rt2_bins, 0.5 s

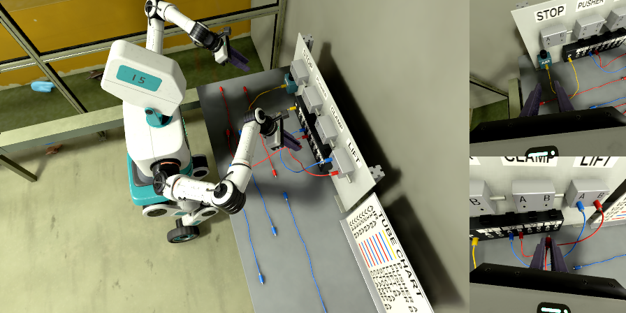R 565 -197 1026, 64 -20 -75, -29 -96 1, 14. L 461 199 1099, 66 -9 -74, -14 -99 0, 34. Base. Camera 226 -708 2109, 8 44 -90, 97 -24 -3

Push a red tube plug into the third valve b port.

0 156 135 82 128 129 168 255 128 128 128 128 128 128 188 128 128 128
